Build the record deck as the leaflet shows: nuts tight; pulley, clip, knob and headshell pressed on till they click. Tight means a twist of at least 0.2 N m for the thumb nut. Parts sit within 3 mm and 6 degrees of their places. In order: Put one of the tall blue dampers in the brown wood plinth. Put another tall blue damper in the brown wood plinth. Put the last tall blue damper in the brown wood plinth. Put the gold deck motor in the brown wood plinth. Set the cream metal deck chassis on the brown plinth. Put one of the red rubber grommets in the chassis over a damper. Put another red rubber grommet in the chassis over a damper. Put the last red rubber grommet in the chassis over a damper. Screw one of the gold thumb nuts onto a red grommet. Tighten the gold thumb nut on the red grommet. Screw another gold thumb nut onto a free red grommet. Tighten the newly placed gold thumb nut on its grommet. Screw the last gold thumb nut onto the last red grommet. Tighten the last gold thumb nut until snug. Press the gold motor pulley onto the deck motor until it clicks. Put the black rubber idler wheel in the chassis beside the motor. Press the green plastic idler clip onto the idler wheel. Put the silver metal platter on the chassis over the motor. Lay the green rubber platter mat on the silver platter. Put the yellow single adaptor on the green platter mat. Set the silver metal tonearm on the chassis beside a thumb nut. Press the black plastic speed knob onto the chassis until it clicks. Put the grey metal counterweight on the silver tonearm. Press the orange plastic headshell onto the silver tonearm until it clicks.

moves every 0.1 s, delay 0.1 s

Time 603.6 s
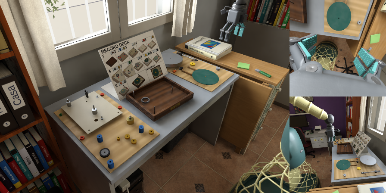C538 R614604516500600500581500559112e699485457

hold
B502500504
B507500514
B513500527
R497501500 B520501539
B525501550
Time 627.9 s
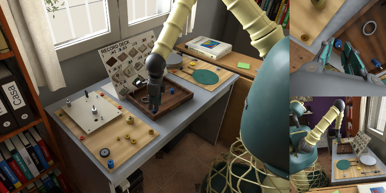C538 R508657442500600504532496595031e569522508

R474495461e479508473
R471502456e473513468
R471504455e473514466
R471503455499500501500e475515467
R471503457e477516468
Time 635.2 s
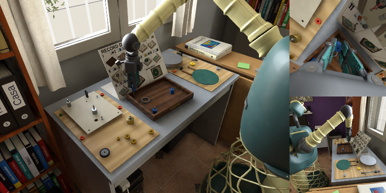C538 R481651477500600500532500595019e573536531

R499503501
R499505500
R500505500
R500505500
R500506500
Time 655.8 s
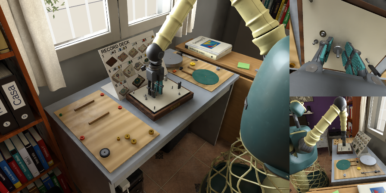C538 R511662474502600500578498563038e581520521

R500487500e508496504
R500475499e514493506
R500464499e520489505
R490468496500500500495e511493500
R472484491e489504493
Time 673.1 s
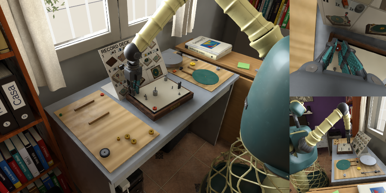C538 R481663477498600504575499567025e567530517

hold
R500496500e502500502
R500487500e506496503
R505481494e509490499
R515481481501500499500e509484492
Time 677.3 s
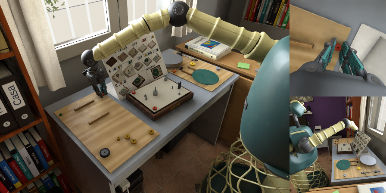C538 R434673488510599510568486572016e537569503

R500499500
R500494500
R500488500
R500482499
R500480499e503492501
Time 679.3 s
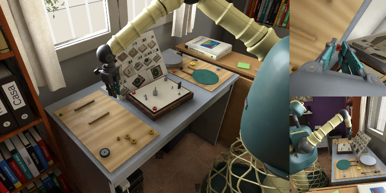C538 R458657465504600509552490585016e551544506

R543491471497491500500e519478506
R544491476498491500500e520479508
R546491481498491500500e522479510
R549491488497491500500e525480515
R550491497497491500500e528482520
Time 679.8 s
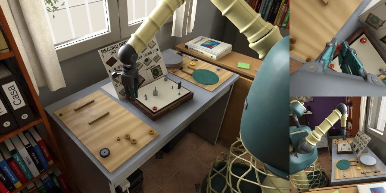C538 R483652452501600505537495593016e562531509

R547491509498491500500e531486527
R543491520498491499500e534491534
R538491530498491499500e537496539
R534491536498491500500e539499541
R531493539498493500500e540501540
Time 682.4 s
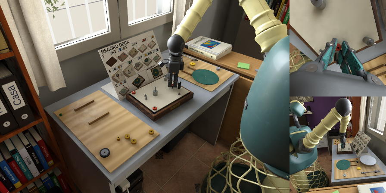C538 R536658488500600500515500599016e608528550

hold
hold
hold
R500500500
R500502500
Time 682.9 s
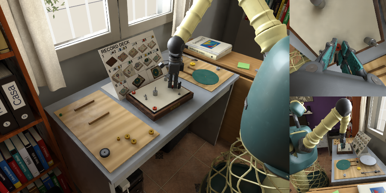C538 R536659488500600500515500599016e608528550

R500505500
R500507500
R500506499
R500504499
hold
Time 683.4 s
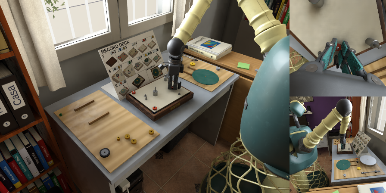C538 R536662488500600500515500599016e606528550

hold
R500502500500500500514
R500502500500500500512
hold
hold
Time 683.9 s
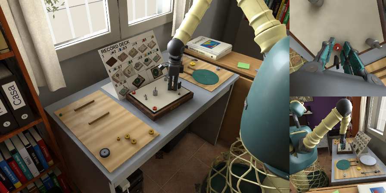C538 R536662488500600500515500599028e605528549

R500494499e505501504
R500485499
R500474498500499500500
R498464494500498500500e517489499
R493470482500494500508e502492494
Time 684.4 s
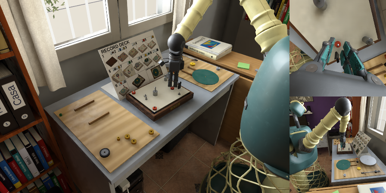C538 R536654487500600500514500599028e610527550

R485489466500487500500e475496484
R479505455500483499500e457500476
R478509451500482499500e452503472
R480509450500482500500e454505472
R480510450499482501500e455507471
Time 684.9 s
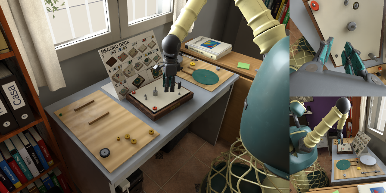C538 R527651466501600501487499599036e596525540

R479510450499482500500e457509471
R479509450499482500500e458510470
R480510451499482501500e460512469
R480510451499482501500e462514469
R479512452499482500500e463517469
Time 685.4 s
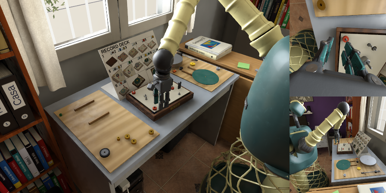C538 R515656439500600500454500589036e573529523

R479515454500483500500e464519468
R481517456500484501500e467520469
R484519459499485501500e470520470
R488518469499489501500e477517477
R494516484499494501500
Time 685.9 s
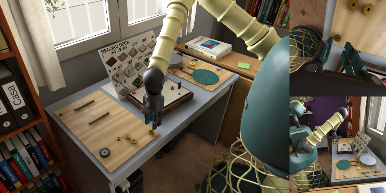C538 R505664415501600501430500571036e554539505

R498512495
R499506499
R500502499500500500500
hold
hold
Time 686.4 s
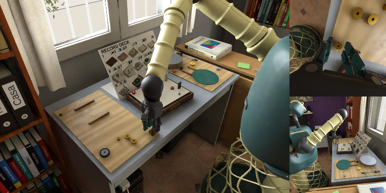C538 R504668413500600500427500569036e549543501

hold
R500506500
R500512500
R500512501
R499507501
R500503500
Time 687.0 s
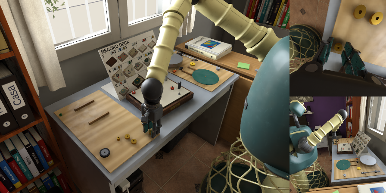C538 R504672413500600500428500569036e548544500

hold
hold
R500499500500500500464
hold
hold
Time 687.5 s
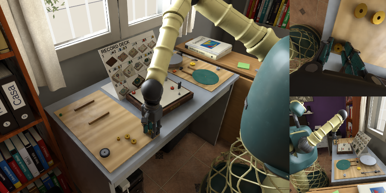C538 R504673413500600500428500569030e548545500

hold
R500499500
R500494500
R500488500e504497505
R500482500e506495507
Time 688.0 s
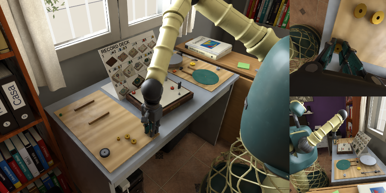C538 R504672413500600500428500569020e548544500

R500480501
R499483500
R499489500
R499495500
hold
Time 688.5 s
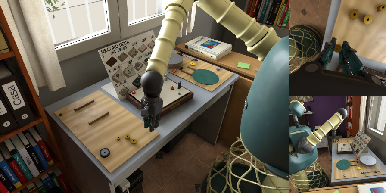C538 R504663413500600500428500569019e551541503

hold
R502498508500497500500
R503494517500493500500
R505489528500489500500e515501531
R506486536500485500500e520502540
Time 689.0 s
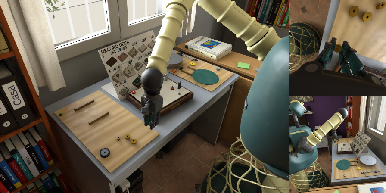C538 R504662417500600500424500565019e553540506

R506486540500484500500e522502541
R507487540500484500500e523502538
R506490538501484500500e523504535
R506493534501486499500e520506530
R503500521501491499500
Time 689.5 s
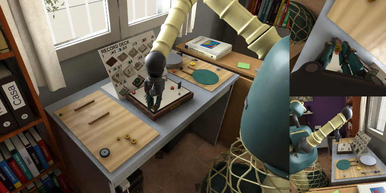C538 R508655438499600500408500540019e566542528

R501507508
R501508501
R501504500500500500500
hold
hold
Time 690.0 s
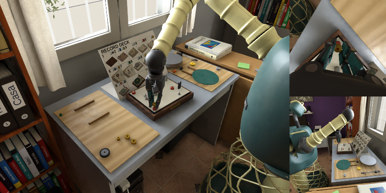C538 R509656444500600500405500532019e568543533

hold
hold
hold
hold
R499500499
R499502499
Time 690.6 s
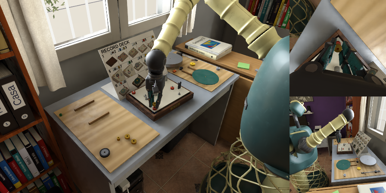C538 R509657444500600500405500532019e568544533

R500504500
R501504500
R501503500
R500504500
R500504500
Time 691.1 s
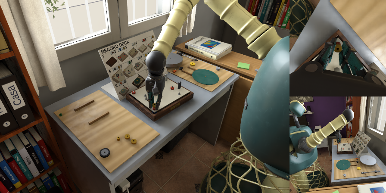C538 R509659444500600500405500532019e567544532

hold
hold
R500501501500521500500e501493495
R500501501500543500500e502484488
R500501501500550500500e503480484
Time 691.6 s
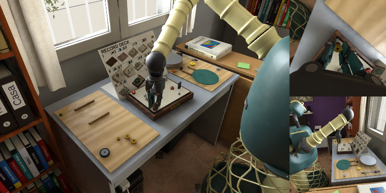C538 R509659444500600500420500560019e568541530

R500501501500551500500e503479482
R500501501501551500500
R500501500501551500500e503477477
R500501501500551500500
R500501501500550500500
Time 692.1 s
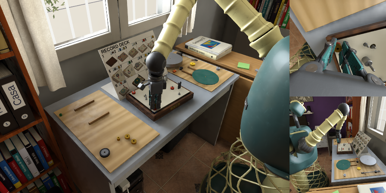C538 R509659444500600499505501600019e570529519

R500501501501550499500e503476469
R500501500501551499500
R500501500501551500500e503477464
R500501500501550500500
R500501500500550500500e504479460
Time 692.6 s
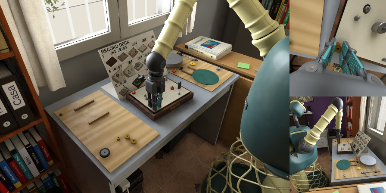C538 R509659444500600499585500553019e572516501

R500501500501550500500
R500501500501550500500e504482456
R500501500501547500514
R500501500501529500512
R500500500501509500500
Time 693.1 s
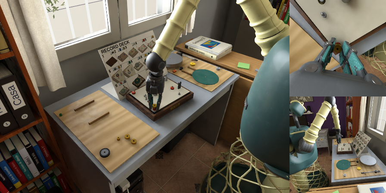C538 R509659444500600500596500473034e574508480

R500500500500501500500
R500500500500496500500
R500500500500477500500e497507521
R500499500500458500500e496514538
R500500501500450500500
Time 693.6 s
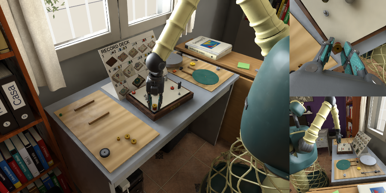C538 R509659444500600500600500505032e573510489

R500500500500448500500e494521543
R500500499500448500500
R500500500500448500500e495524539
R500500500500448500500
R500500499500448500500e495526534
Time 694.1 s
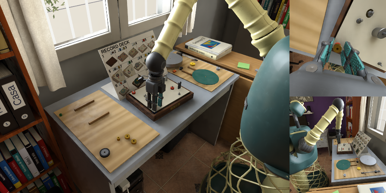C538 R509659444500600500557500582032e571520507

R500500499500448500500
R500500500500448500500e495526529
R500500500500448500500
R500501500500448500500e496525523
R500500500500448500500
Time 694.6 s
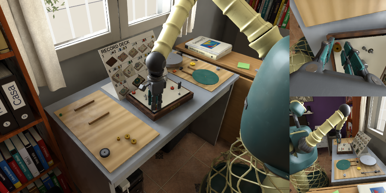C538 R509659444500600500461500592032e569533523

R500500500500448500500e497523519
R501500500500448500500e497523518
R501501500500448500500e497522516
R500500499500448500500
R500500499500448500500e497519512
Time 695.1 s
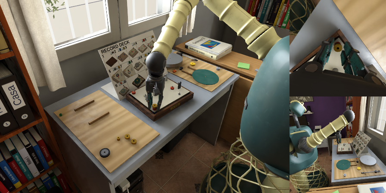C538 R509659444500600500400500506032e567548535

R500500499500448500500e497521512
R500501500500448500500
R500501500500448500500e498517509
R500500499500448500500e498518510
R500500500500449500500
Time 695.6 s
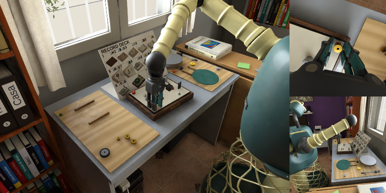C538 R509659444500600500441500419032e566558541

R500500500500450500500e499515507
R500500499500451500500
R500500500500452500500e499514506
R500500500500467500500
hold
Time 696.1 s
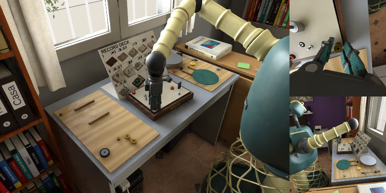C538 R509659444500600500522500402032e565565544

R500500500500498500500
R500500500500500500468
hold
hold
hold
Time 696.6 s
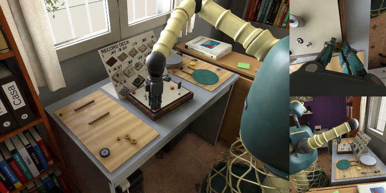C538 R509659444500600500524500403021e565565544

hold
hold
R500500500500521500500e500495498
R500500500500543500500e501489495
R500500500500550500500e501486493
R500500500500550500500e501486493
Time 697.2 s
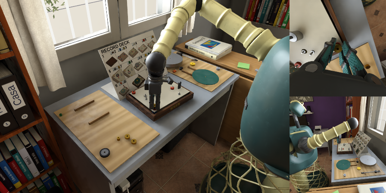C538 R509659444500600500473500404021e566561542

R500500500500550500500e501486493
R500500500500552500500e501485491
R500500500500552500500e502484491
R500500500500552500500e502483490
R500499500500552500500e502482489
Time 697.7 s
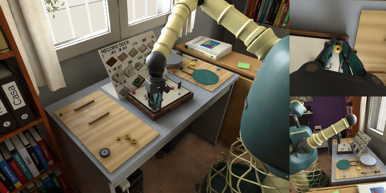C538 R509660444500600500408500460021e566554539

R500499500500552500500
R501499500500552500500e502480487
R501499500500552499500
R501499500500552499500e502480485
R501499500501553500500e503480483
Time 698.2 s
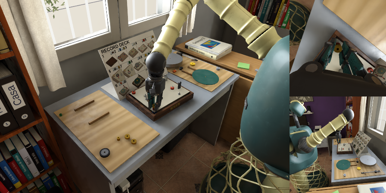C538 R509660444500600500423500564021e567541530

R501499500500552499500
R501499500500552499500e503476479
R501499500501552500500e503475476
R501499500501552499500
R501499500500552499500e504475472
